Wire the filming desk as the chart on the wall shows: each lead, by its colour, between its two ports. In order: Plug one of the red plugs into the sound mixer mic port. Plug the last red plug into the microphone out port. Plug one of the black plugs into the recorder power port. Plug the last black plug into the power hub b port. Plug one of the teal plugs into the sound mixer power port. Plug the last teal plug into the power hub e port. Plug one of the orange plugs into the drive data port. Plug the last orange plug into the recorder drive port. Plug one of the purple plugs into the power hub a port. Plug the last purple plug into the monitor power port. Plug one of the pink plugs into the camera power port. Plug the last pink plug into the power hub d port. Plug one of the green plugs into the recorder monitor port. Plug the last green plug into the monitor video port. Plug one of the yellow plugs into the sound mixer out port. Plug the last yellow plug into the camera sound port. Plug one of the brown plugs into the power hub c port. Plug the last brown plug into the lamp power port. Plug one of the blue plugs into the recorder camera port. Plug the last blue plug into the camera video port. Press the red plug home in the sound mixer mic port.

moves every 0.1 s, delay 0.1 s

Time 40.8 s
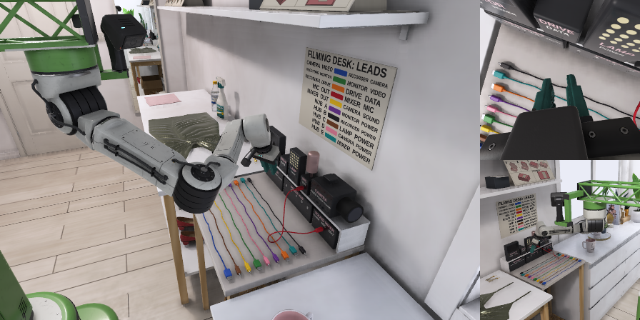C528 R528640487525591534582500442021e476591390

R490508513500486500500
R489509514500486501500
R490509514500486501500
R491509514500486500500
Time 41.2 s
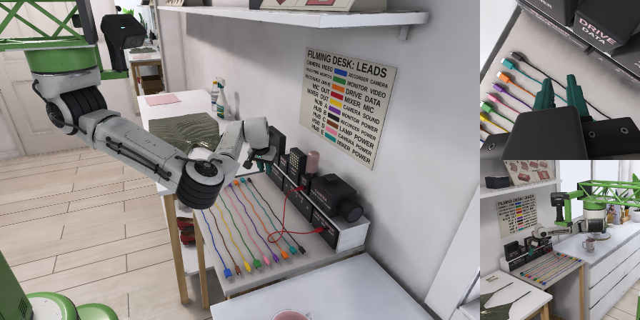C528 R524643493516591539592500461021e477591393

R491509513500486500500
R491510514501485500500
R492510513501485500500e505497510
R491510514500486500500
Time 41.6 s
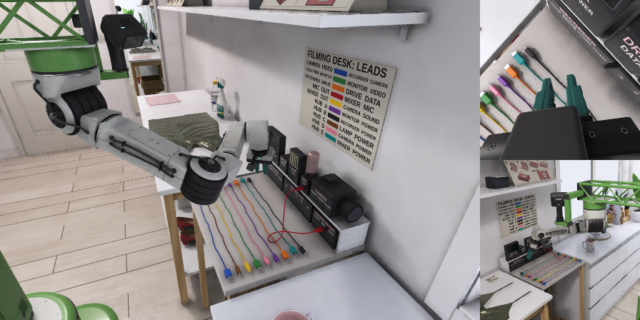C528 R520648499507591542598500482021e479591397

R491510514500486500500
R491511514500485500500
R491512515500486500500
R491513516500486500500
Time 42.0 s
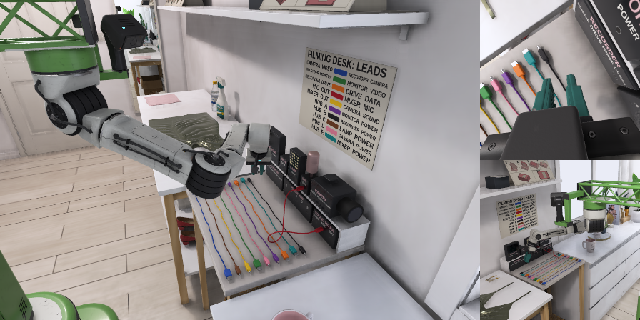C528 R516653505498591542600500504021e481591404

R491516515500486500500
R492517514500486500500
R492516513500487500500
R493513511500489500500
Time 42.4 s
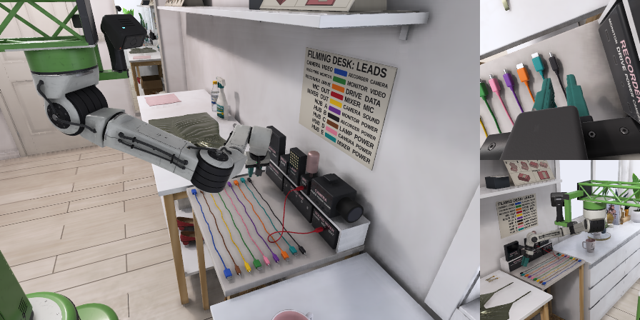C528 R513660512489591541597501525021e482593412

R495510508500492499500e502499512
R498506504500495499500
R499502502500498500500
hold
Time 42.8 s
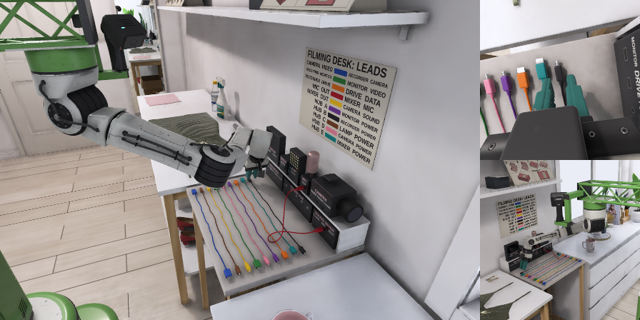C528 R511663514486591540594500535021e482593416

hold
hold
R500501501
R500504503
R499507505500499500500
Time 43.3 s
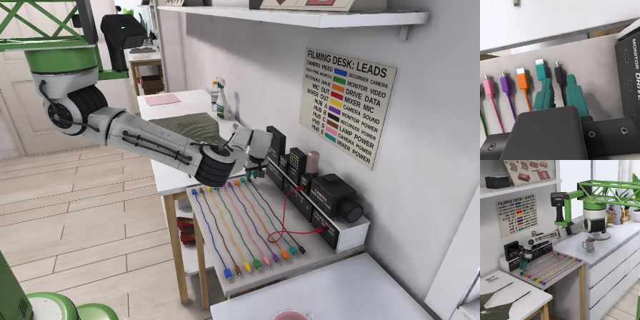C528 R511664515485591540594500535021e482593416

R499509506
R499510505
R498510503
R499507501
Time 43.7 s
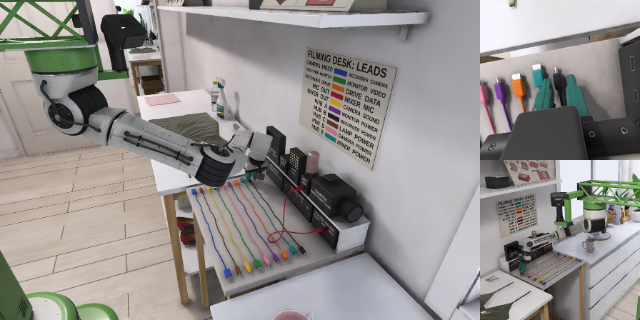C528 R511669517485591539594500535021e482595419

R500504500
hold
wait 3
R500500500500500500479
hold
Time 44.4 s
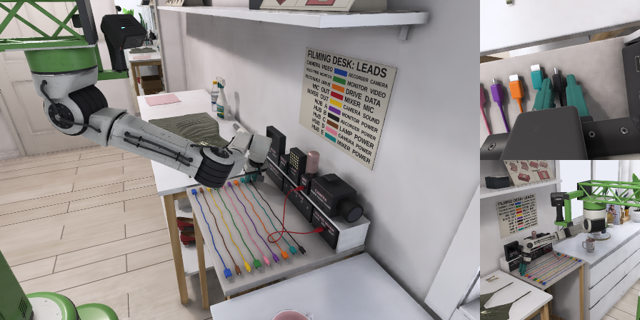C528 R511670517485591539594500535021e481596420

hold
hold
hold
hold
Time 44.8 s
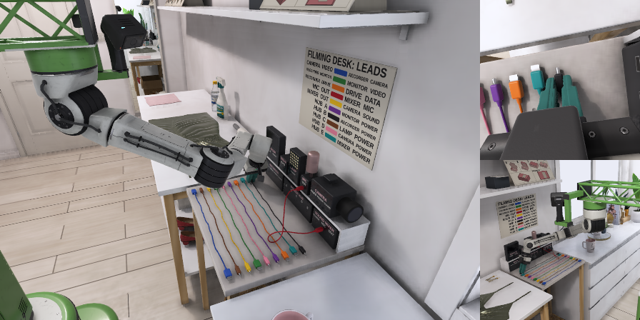C528 R511670517485591539594500535011e481596420

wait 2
R500494500500502500500
R501488500500505500500
R503485500500508500500
R504486500500511500500
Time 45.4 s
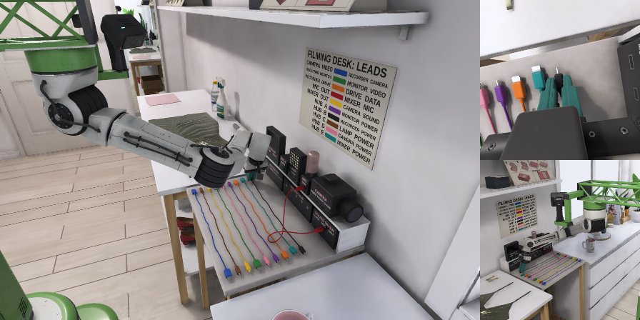C528 R511666517488591540596500529011e482595418

R505490499500513500500
R505493498500514500500e500500491
R505496498500515500500
R505496498500515500500
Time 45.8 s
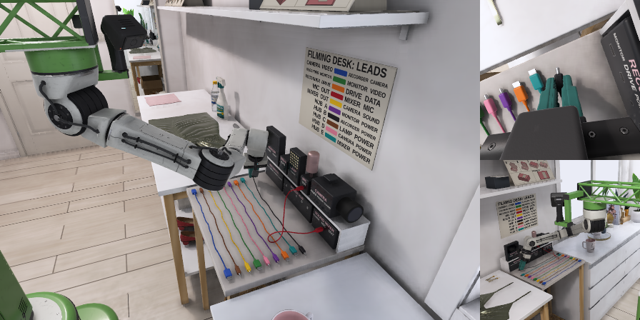C528 R514663517496591542600500509011e481595414

R504496499500515500500
R505497499500515500500
R505497498500515500500
R505498498500515500500e497504497
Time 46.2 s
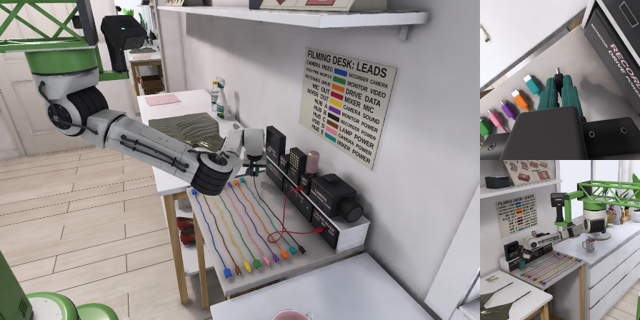C528 R516661516505591542599500486011e480598413

R505499498500514499500
R506500498500514499500
R506500497500515500500
R506499496500515500500
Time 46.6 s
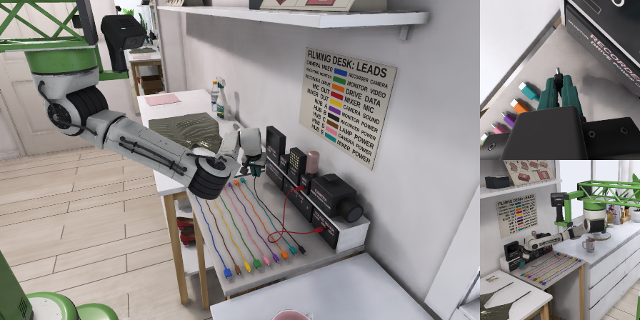C528 R518661515515591539594500465011e478600412

R506499496500515500500
R506500496500515500500
R505500495500514500500
R506500494500514500500e497505500
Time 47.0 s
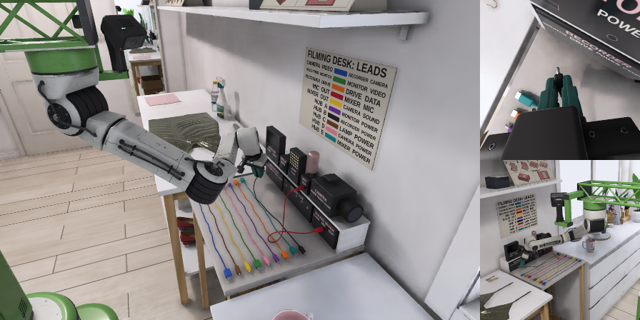C528 R521661513523591535584500445011e476604413

R507500494500515500500
R506501494500515500500
R506500494500515499500
R507499493500515499500
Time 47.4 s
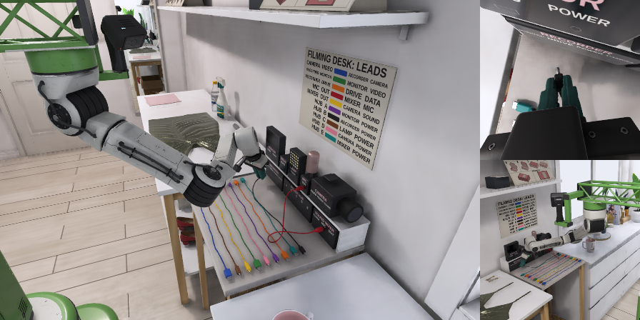C528 R523661510530591529569500428011e474607413

R507500494500515500500
R507500495500514500500e499502506
R507500496500514500500
R507500496500515500500
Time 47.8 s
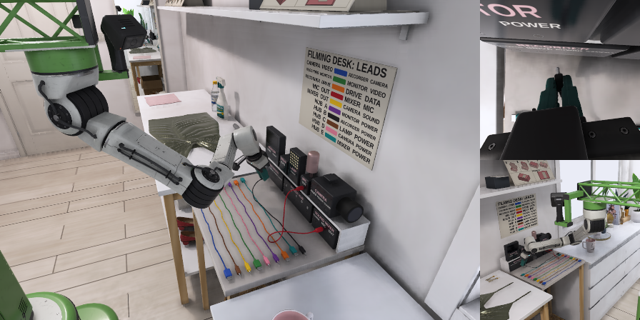C528 R527661508536591522552500415011e473609416

R507501497500514500500
R507501499500511500500
R506501500500508500500
R504500500499505499500
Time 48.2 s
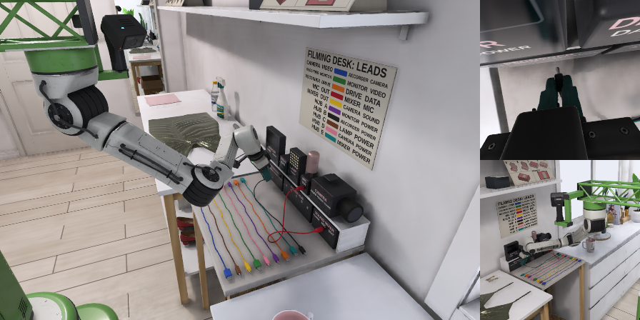C528 R529662507539591517538501408011e473610419

R502500500
R500500500500500500500
hold
hold
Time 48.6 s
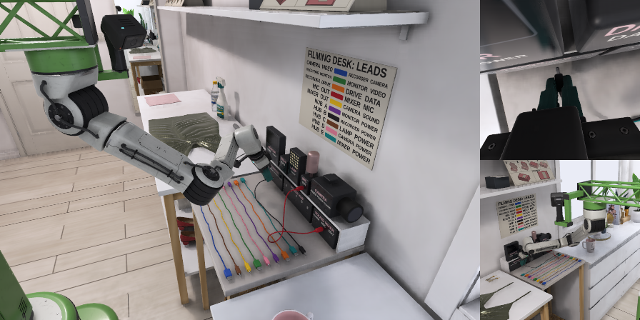C528 R530662507540591515535500406011e473610420

R501499501
R502498502
R502498502
R502499501
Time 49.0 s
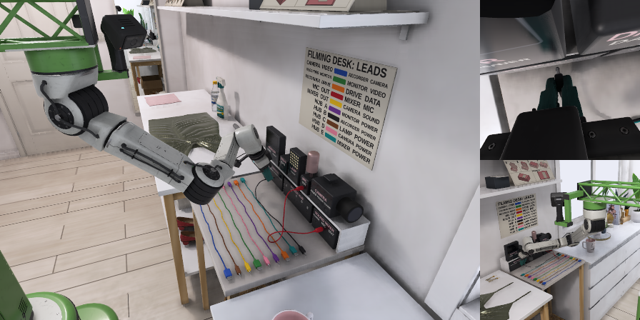C528 R531662508539591515536500407011e473610421

R503499501
R504499502
R504499502
R504499502
